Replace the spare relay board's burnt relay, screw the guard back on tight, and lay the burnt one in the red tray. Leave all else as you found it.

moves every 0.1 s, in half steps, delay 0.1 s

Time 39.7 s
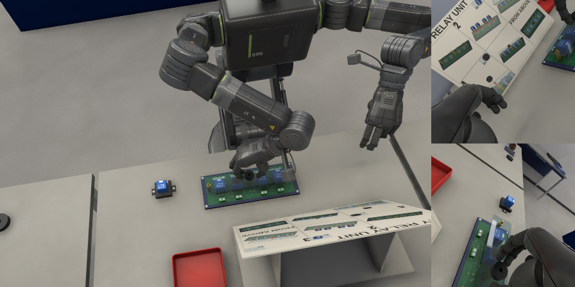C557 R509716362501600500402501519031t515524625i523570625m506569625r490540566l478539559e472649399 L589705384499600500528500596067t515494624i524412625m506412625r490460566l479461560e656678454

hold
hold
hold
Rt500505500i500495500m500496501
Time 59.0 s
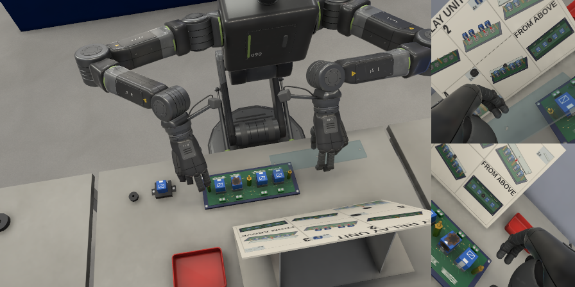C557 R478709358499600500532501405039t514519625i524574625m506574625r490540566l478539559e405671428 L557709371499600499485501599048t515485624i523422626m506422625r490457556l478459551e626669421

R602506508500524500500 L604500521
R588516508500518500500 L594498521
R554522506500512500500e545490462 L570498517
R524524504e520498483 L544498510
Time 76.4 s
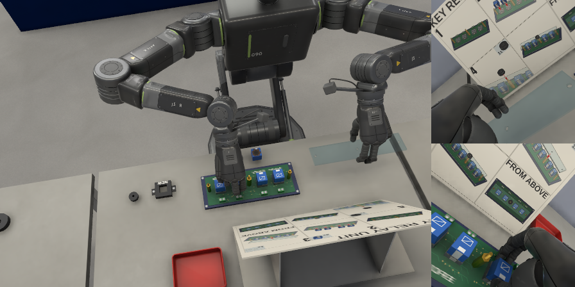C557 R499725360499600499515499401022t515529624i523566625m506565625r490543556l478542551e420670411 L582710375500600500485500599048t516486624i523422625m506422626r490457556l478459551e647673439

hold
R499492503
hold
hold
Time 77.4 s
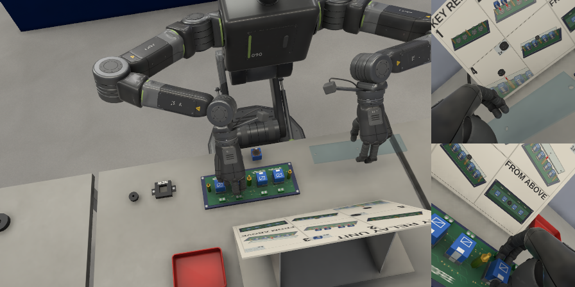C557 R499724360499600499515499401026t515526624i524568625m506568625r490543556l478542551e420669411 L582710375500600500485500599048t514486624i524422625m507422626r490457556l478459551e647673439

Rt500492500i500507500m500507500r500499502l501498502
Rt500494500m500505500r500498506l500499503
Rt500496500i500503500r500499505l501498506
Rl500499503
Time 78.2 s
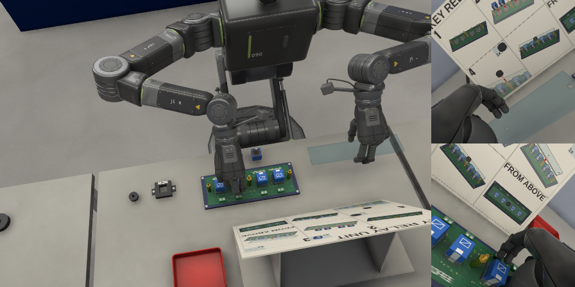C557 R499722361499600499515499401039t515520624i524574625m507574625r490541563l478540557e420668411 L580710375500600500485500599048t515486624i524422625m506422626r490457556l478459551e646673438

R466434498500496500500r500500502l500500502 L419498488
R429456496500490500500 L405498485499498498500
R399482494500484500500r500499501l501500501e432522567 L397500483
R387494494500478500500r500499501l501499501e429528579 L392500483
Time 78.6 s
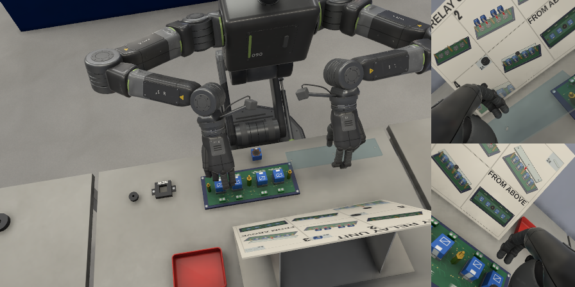C557 R489711360499600499520499402039t515520624i524574625m507574625r490541565l478540559e415667417 L563710372500600500484500599048t515486624i524422625m506422626r490457556l478459551e635672427

R387500494500472500500 L395500484
R390504495503468501500 L398500482e403492453
R391502493502466499500 L398498482e401488461
R391502493500464500500 L399498484e401488468
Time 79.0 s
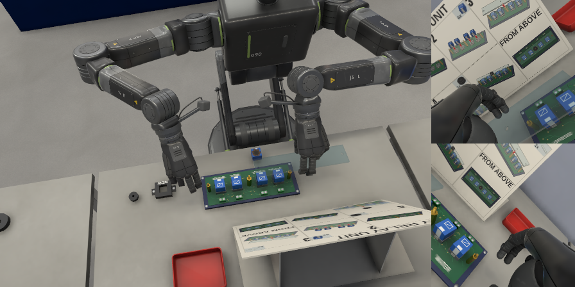C557 R466712358499600500539500408039t515520624i524574625m507574625r490540566l479539560e401673433 L540711367501600500484500599048t515486624i524422625m506422626r490457556l478459551e615670415

R390502495500462500500 L398500485
R391500493501464502500 L399500484500498500500
R394500494501466502500 L405502485
R394504494501468502500 L418506486
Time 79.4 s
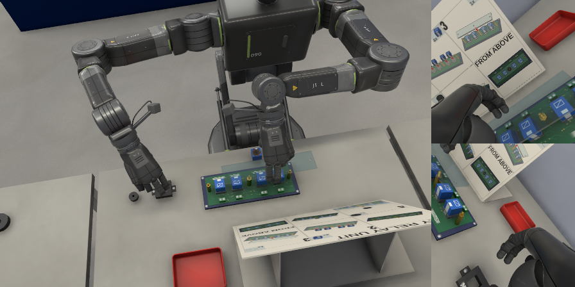C557 R443712356500600500561500421039t515520624i524574625m507574625r490540566l479539560e396679443 L519711363501600500483500599048t515486624i524422625m506422626r490457556l478459551e594668409

R407518495498472501500 L440512491
R432542498498478501500 L469518496
R462552500499486503500 L493516500
R486542500501494502500 L503508501
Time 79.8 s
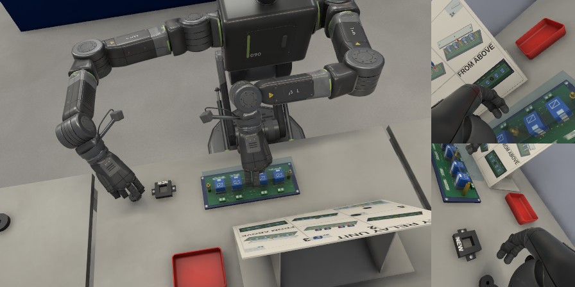C557 R425719355500600500574500433039t515520624i524574625m507574625r490540566l479539560e395681445 L508715361501600500483500599048t515486624i524422625m507422626r490457556l478459551e580670408

R498524501
R502510503
hold
hold
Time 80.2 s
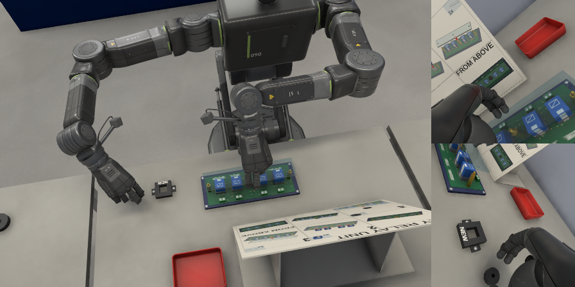C557 R424724355500600500575500434039t515520624i524574625m507574625r490540566l479539560e395682445 L508716361501600500483500599048t515486624i524422625m507422626r490457556l478459551e581671408

hold
hold
hold
L504496502
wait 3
R501502502 L502500503498502501500
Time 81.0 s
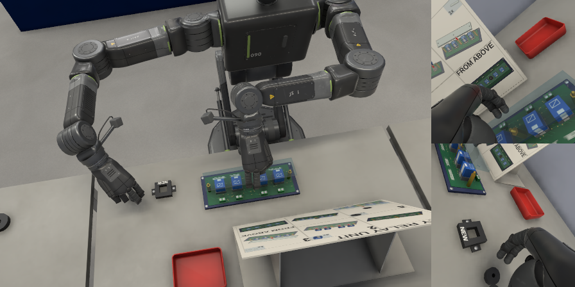C557 R424724355500600500575500434039t515520624i524574625m507574625r490540566l479539560e395682445 L508716361501600500483500599048t515486624i524422625m507422626r490457556l478459551e581671408

R498510501 L504506502498504501500
R497522499 L504508502500504500500e503498501
R500528500 L502508503
R501524502
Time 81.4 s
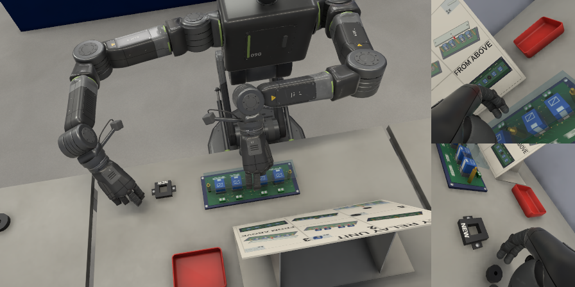C557 R424728354500600500575500434039t515520624i524574625m507574625r490540566l479539560e395682444 L508717361501600500485500599048t515486624i524422625m507422626r490457556l478459551e582672408

R499516503
hold
hold
hold
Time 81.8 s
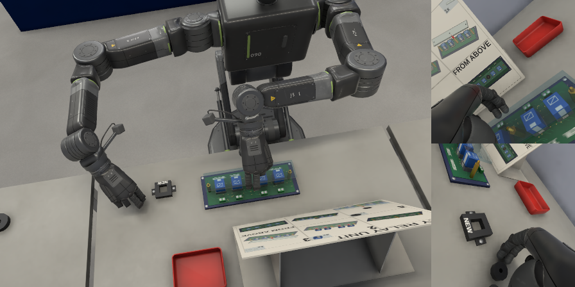C557 R424731354500600500575500434039t515520624i524574625m507574625r490540566l479539560e395683445 L508718361501600500485500599048t516486624i524422625m507422626r490457556l478459551e582671408

L501500502
L501504502
L501506502
L502504503
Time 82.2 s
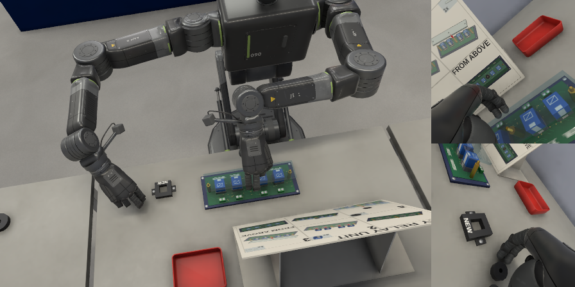C557 R424731354500600500575500434039t515520624i524574625m507574625r490540566l479539560e395683445 L508719361501600500485500599048t516486624i524422625m507422626r490457556l478459551e582672408

hold
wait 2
L501500502
L501504502
L501506502
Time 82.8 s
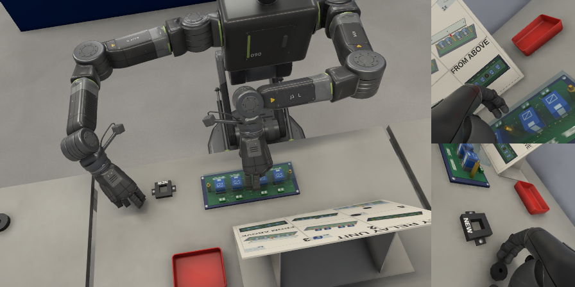C557 R423731354500600500575500434039t515520624i524574625m507574625r490540566l479539560e395683445 L508719361501600500485500599048t516486624i524422625m507422626r490457556l478459551e582672408

L502506503
hold
hold
hold
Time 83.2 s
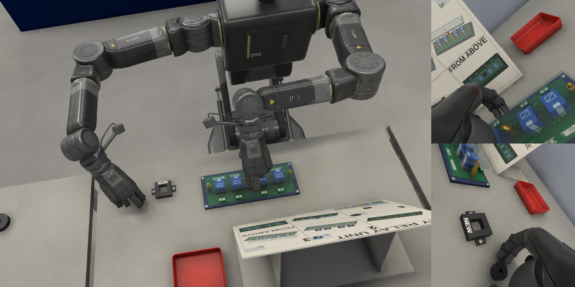C557 R423731354500600500575500434039t515520624i524574625m507574625r490540566l479539560e395683445 L508721361501600500485500599048t516486624i524422625m507422626r490457556l478459551e582673408

Rt500505500i500496500m500496500 Lt501488499i499506500m500506499
Lt500501500i500501500m500501500
Ri500496500m500496500 Li500499500m500499500
Rt500503500i500496500m500496500 Lt500501500i500498500m500498500
Rt500503500i500496500m500496500 Lt500501500i500498500m500498500
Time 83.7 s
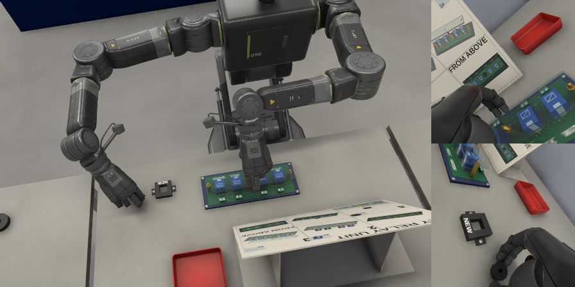C557 R424731354500600500575500434030t515524624i524569625m506569625r490540566l479539560e395683445 L508721361501600500485500599052t516488624i524421625m507421626r490457556l478459551e582673408

Rt500503500i500496500m500496500 Lt500502500i500497500m500497500
Rt500503500i500496500m500496500 Lt500507500i500492500m500492500r500500503l500500502
Rt500503500i500496500m500496500 Li500493500r500501504l500501503
Rt500499500i500496500m500498500 Lt499504500r500502507l501502506
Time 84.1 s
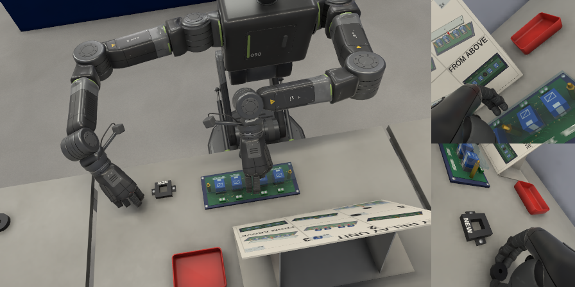C557 R424731354500600500575500434023t515527624i524565625m506565625r490540566l479539560e395683445 L508721362501600500485500599062t516492624i524415626m507415626r490457557l478459552e582673408

Rt500503500i500499500l500500499 Ll500501504
Rt500509498i499498499m500497499r500500498l500501498 Lr500500503l500500503
Rt501515496i499496498m499495498r500500497l501500497 L501498502r500500502l500500502
R503492501t501515496i499495498r500500497l501501497 L501492502r500500502
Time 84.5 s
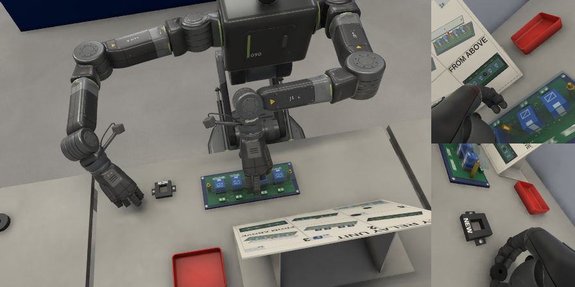C557 R423731354500600500575500434021t515528624i524564625m507564625r490540565l479539559e395683445 L508721361501600500485500599067t515494624i524412625m507412626r490459563l478460557e582673408

R504480502t501514496i499493498m500493497r500500497 L501480502
R504458502497496499500m500492497r500500497l501500498 L509460504r500500502l500500501
R502432503499490498500r500500497l500500498 L520440509r500501501
R519420504500478500500r500500497l500500498e508476476 L545440514
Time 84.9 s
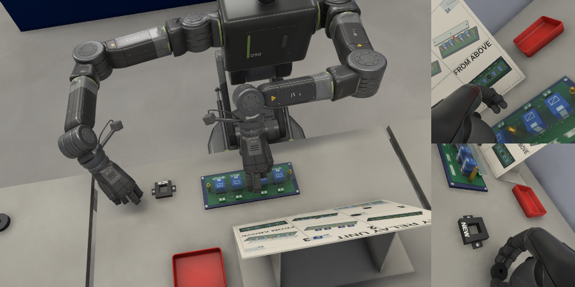C557 R424726354500600499576499435020t515529624i523564625m506564625r490540561l479540556e395683444 L509716362501600500485500599067t515494624i524412625m507412626r490459566l478460558e582672408

R548422505500464500500 L576460523l501500501
R578440507500452500500r500501497l500501498 L602480530500502500500
R597468511501444502500 L610490532500506500500l501501501e607500519
R607488512500436500500 L608492531502510499500e608498528
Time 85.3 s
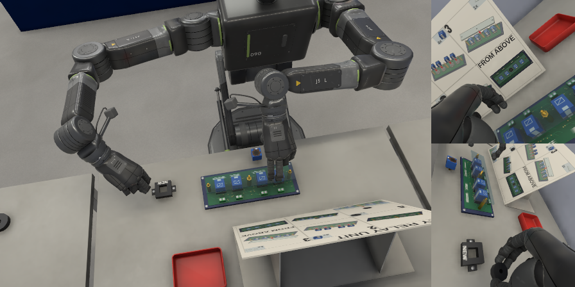C557 R438712355500600499593500464020t515529624i523563625m506564625r490541558l478541553e400677435 L528708367500600499487501599067t515494624i524412625m507412626r490460566l479461560e602668411

R607496512502430499500r500501499l500501498e541484434 L603492531502514499500e606502536
R607496512502426499500e551480427 L603490531501518502500e608508547
R607494512500424500500e560482423 L606492532501520502500e609514556
R610496513500424500500r500501499e569488423 L607492534502522499500e605516564
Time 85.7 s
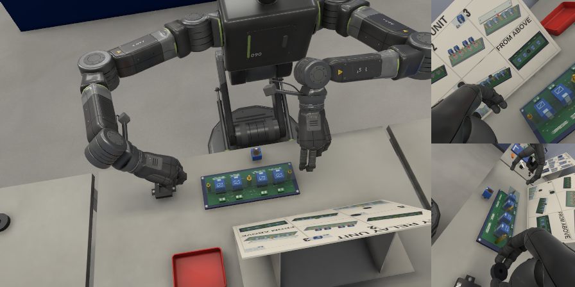C557 R457711357500600500600500508020t515529624i523563625m506564625r490542557l478541551e406675425 L547707372500600499497501600067t515494624i524412625m507412626r490460566l479461560e620668418

R607496512500424500500e578490422 L606492532502522499500e601520573
R609494511502426499500e587492425 L606490532500522500500e596520583
R607496512502432499500e592494429 L606494532500522500500e589522590
R609496511500438500500e596494439 L601492532500520500500
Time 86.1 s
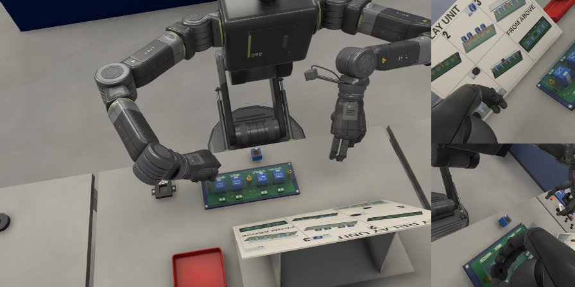C557 R479711359501600500581499558020t515529624i523563625m506564625r490542556l478542551e422673409 L569706379500600499513501599067t515494624i524412625m507412626r490460566l479461560e641672433

R607496512500444500500e599492446 L595492530501518502500
R605496511500452500500 L576492523501516502500
R593500512500464500500 L550496515500514500500
R568508509500478500500 L527496509
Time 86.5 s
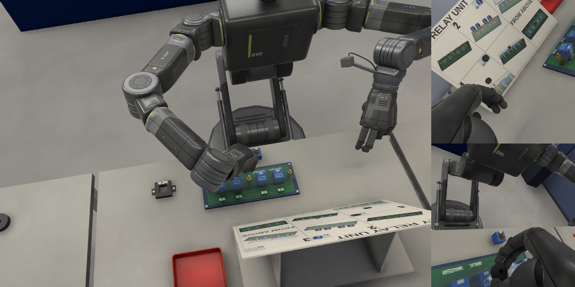C557 R501710361500600501553499585020t515529624i523563625m506564625r490542556l478542551e442671398 L586705384499600499526501597067t515494624i524412625m507412626r490460566l479461560e655676451

R534516505499490498500
R508516502
R498508501
hold
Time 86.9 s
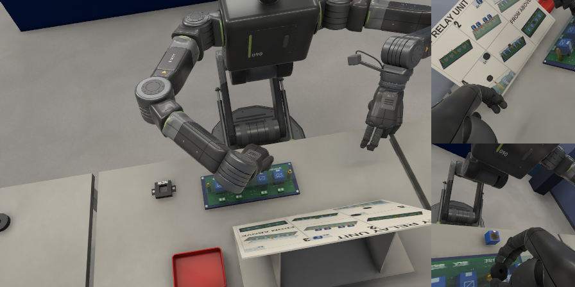C557 R508714362501600500547499588020t515529624i523563625m506564625r490542556l478542551e450673395 L589705384499600499528501596067t515494624i524412625m507412626r490460566l479461560e657677455

hold
R499498503
hold
L497498502500502500500
L494498502
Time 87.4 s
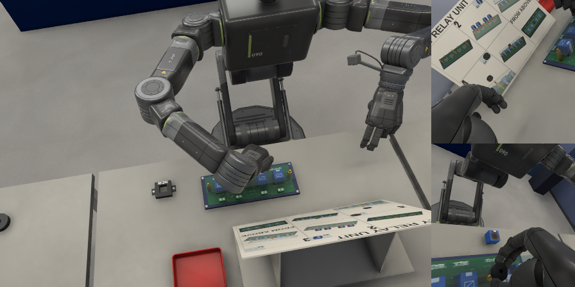C557 R509714362501600500547499588020t515529624i523563625m506564625r490542556l478542551e450673395 L589705384500600499528501596067t515494624i524412625m507412626r490460566l479461560e657677455

hold
L498498501
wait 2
R497502499
R494508499
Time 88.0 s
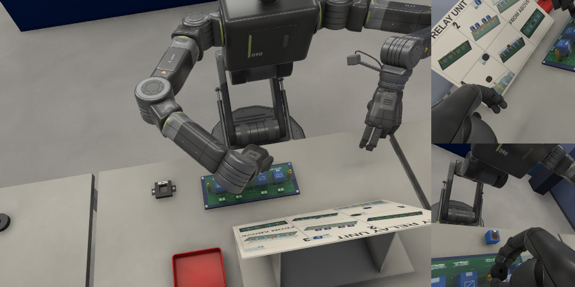C557 R508714362501600500547499588020t515529624i523563625m506564625r490542556l478542551e449673395 L588705384499600499528501596067t515494624i524412625m507412626r490460566l479461560e656677454

R494512499
R497512499500504500500
R498506501500528500500e477496508
R499500503500558500500t500513497r499501500
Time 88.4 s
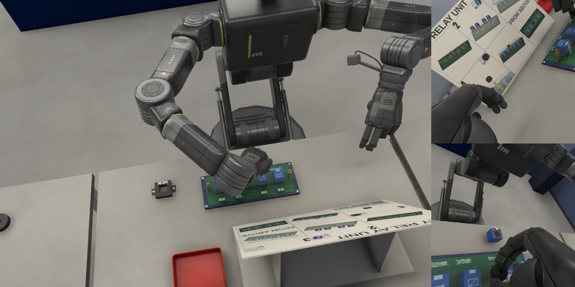C557 R508716361501600500548499588020t515529624i523563625m506564625r490542556l478542551e449674395 L588705384499600499528501596067t515494624i524412625m507412626r490460566l479461560e656677454

R499498503498590501500
R499500503498610501500e403490548
R499500503499618498500
R499500503499616498500e416474558
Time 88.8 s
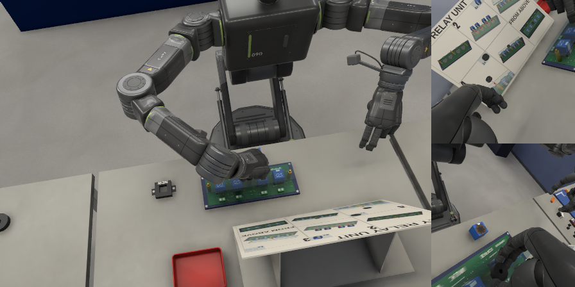C557 R508716362499600500588501547020t515529624i524563625m506564625r490543556l478542551e434673401 L588705384499600499528501596067t515494624i524412625m507412626r490460566l479461560e656677454

R499498503499604498500
R501498502499592498500e462454541 Le499498498
R501498502499588498500
R501498502499584498500e494440528
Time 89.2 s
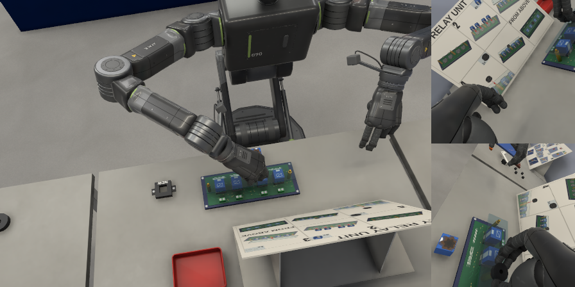C557 R508716362500600500597500474020t514528624i523563625m506564625r490543556l478542551e422666411 L588705384500600500528501596067t515494624i524412625m507412626r490460566l479461560e656677454

R502500503499580498500
R502500503500580500500t503514496i499495499e518456505
R501500502500582500500e522492486
R503498501500586500500
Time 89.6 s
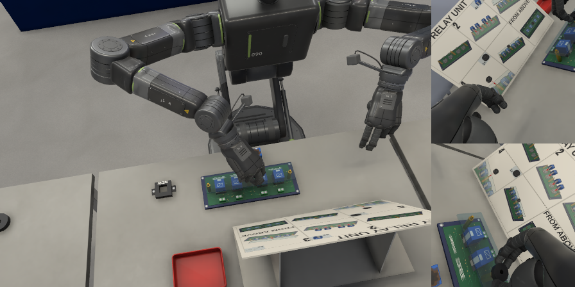C557 R508716362500600499567499425019t513528624i523562625m506564625r490543556l478542551e422655415 L588705384499600499528501596067t515494624i524412625m507412626r490460566l479461560e656677454

R503498501500594500500
R503498501500606500500
R504498500500616500500
R504498500501620502500e615468460
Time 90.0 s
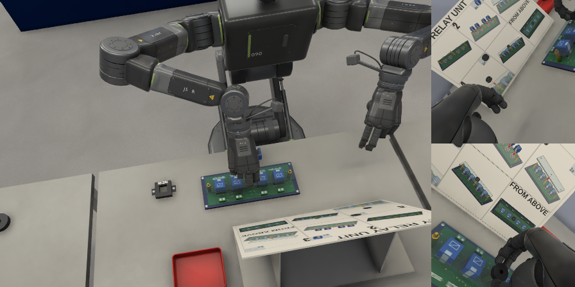C557 R508717362500600500506500400019t514529624i523563625m506564625r490543556l478542551e432652409 L588705384500600499528501596067t515494624i524412625m507412626r490460566l479461560e656677454

R504498500499622503500
R503498501499622503500e613492468
R502498499501624502500t505515496m500492497
R502500499503622501500e601500483
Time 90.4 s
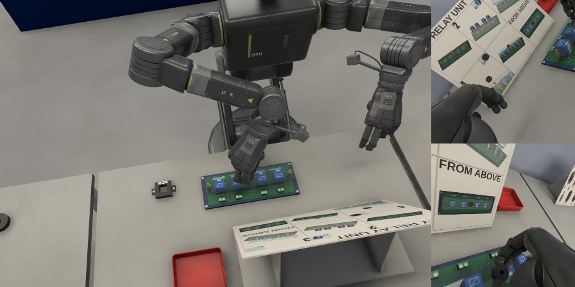C557 R508717361500600499429499430019t513528624i523562625m506564625r490543556l478542551e454647402 L588705384500600499528501596067t515494624i524412625m507412626r490460566l479461560e656677454

R503498501500620500500
R501498502500622500500e569522485
R501500502502602499500t506513497m500490496
R501498502502560499500
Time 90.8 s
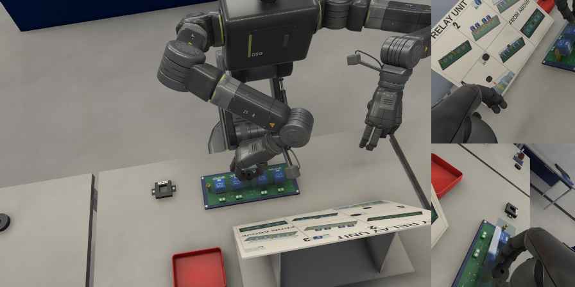C557 R508717361499600500402499519019t514530624i523563625m506565626r490543556l478542551e472651398 L588705384499600499528501596067t515494624i524412625m507412626r490460566l479461560e656677454

hold
R503498501502504499500
hold
hold
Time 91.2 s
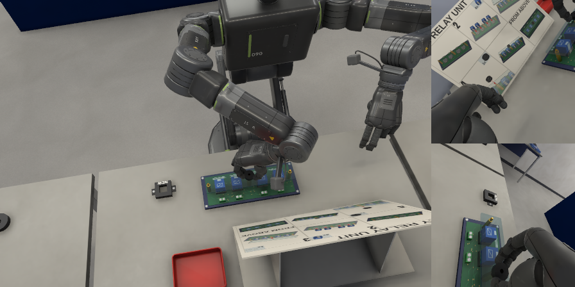C557 R508717361499600500406499535019t516530624i523563625m507565625r490543556l478542551e473652398 L588705384499600499528501596067t515494624i524412625m507412626r490460566l479461560e656677454

R502498503t502510497m499491496
R502498506501498497500t501504499i500498499m500496499
R503498505501492497500t500499500i500501500m500501500
R502498503503484498500i500501500
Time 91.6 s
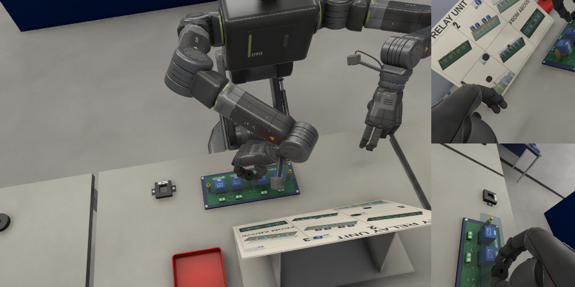C557 R508717361499600500406499535019t516530624i524564625m506565625r490543556l478542551e473652398 L588705384499600499528501596067t515494624i524412625m507412626r490460566l479461560e656677454

R502498503502468499500t500498500i500501500m500502500
R500498504502448499500t500498500i500502500m500502500
R499498503502420499500t500496500i499503500m500504500e471474514
R498498501502396499500i499503500
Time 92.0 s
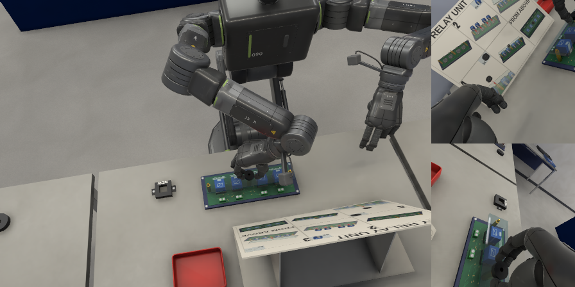C557 R509717362499600500401499513024t516528624i524567626m506568626r490543556l478542551e471650398 L589705384499600500528501596067t515494624i524412625m507412626r490460566l479461560e656677454

R497496502500384500500
R498496504500380500500m500500499r500499502l500499501e418480524
R498498504500380500500t499499500i501500500r500500504l501498505
R498498501500382500500m500499500r500499504l500499504e397504528
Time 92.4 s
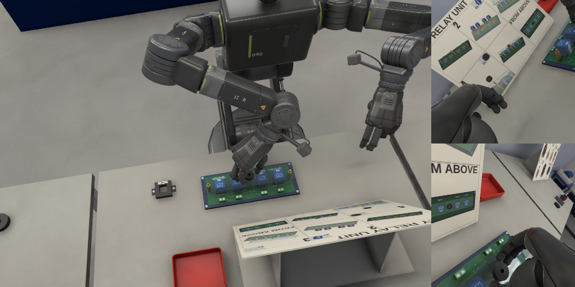C557 R509716362499600500422499438030t516525624i523570626m506571626r490543556l478541551e458645403 L589705384499600499528501596067t515494624i524412625m507412626r490460566l479461560e656677454

R498498501500380500500r501497504l501498504
R497500502502382499500r500498504l501499504e389532535
R497500502502388499500r500499505l501499504
R497498502501396497500l500501503e416542532
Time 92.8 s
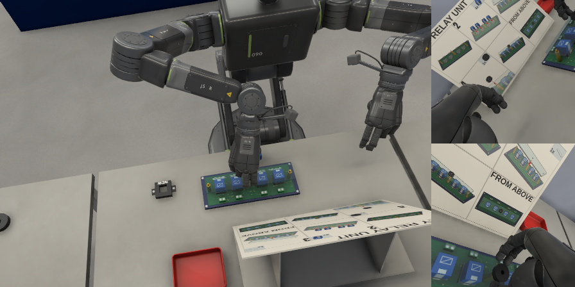C557 R509717362499600500496500400030t515524624i524570626m506570626r490540562l479539556e437648409 L588705384499600499528501596067t515494624i524412625m507412626r490460566l479461560e656677454

R498498501501406497500l500500501
R497498499501414497500r500500501l500500501
R497500499501420497500
R499500498502422499500e480558491
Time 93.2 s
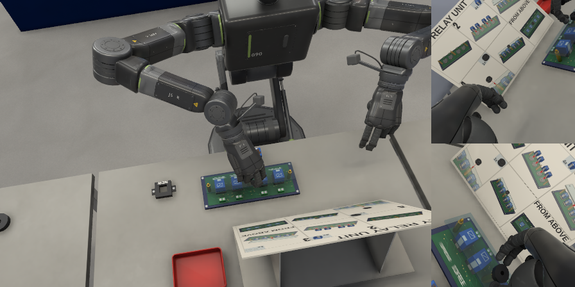C557 R509716362499600499562500421030t515524624i524570626m506570626r490540566l478539559e423656414 L588705384499600499528501596067t515494624i524412625m507412626r490460566l479461560e656677454

R499500498502420499500e493568481
R498500501502416499500
R497500502500410500500
R499496503499402498500
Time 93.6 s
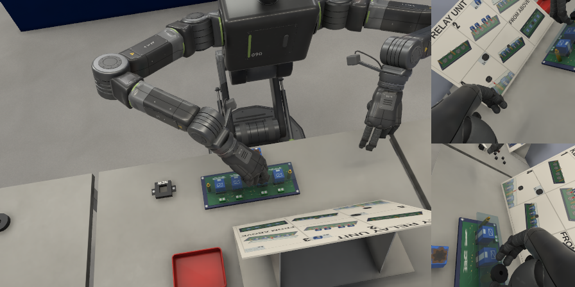C557 R508717362500600500594500467031t515524624i524570626m506570626r490540566l478539560e421668411 L588705384500600500528500596067t515494624i524412625m507412626r490460566l479461560e656677454

R499498503500394500500e563530450
R501498502500386500500
R501498502500380500500e600508445
R501500502500380500500
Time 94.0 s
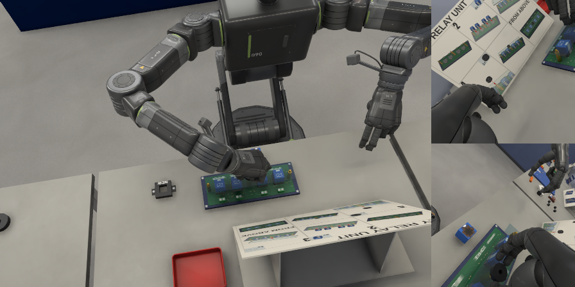C557 R508716362501600500592500540031t515524624i524570626m506570626r490540566l478539560e432675402 L588705384500600499528501596067t515494624i524412625m507412626r490460566l479461560e656677454

R501498502501402502500 L499498503
R499498503501446502500
R497498502499482503500
hold
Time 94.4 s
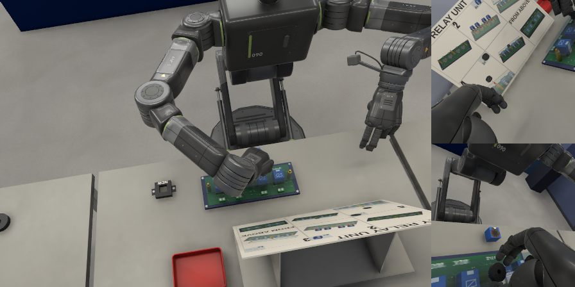C557 R509716362502600501548498588031t515524624i524570626m506570626r490540566l478539560e450676394 L589705384499600500528501596067t515494624i524412625m507412626r490460566l479461560e656677454

hold
hold
hold
R498500501
hold
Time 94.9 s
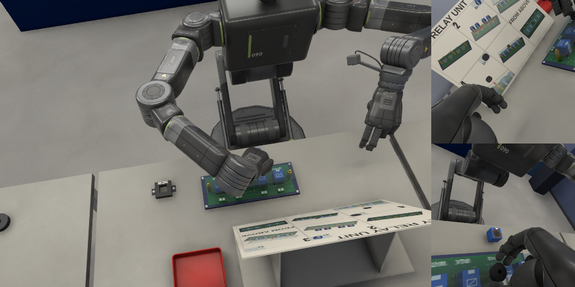C557 R509717362501600500547499588031t515524624i524570626m506570626r490540566l478539560e450676394 L588705384499600499528501596067t515494624i524412625m507412626r490460566l479461560e656677454

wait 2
R496498500t500504500i500494500m500494500
R496496500498500501500
R496496500t500504500i500493499m500494499
Rt500504500i500498499m500499499
Rt500504500
